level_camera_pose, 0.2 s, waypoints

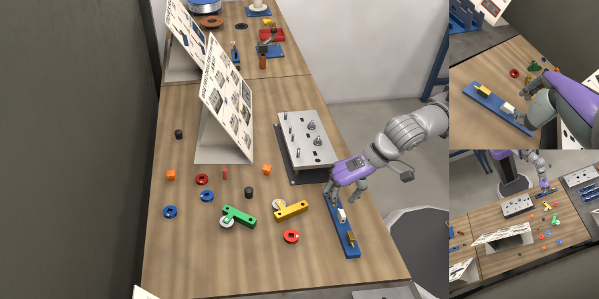R 272 749 627, 0 100 0, -100 0 -8, 32, tips 15 24 122, 24 71 123, 6 71 122, -8 31 78, -18 32 71. Base. Camera 834, -3 67 75, 100 5 0
R568687407500600500400500492032t500500500i500500500m500500500r500500500l500500500 B500500500

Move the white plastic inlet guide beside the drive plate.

R568688406500600500400500492032r500501500l501500500
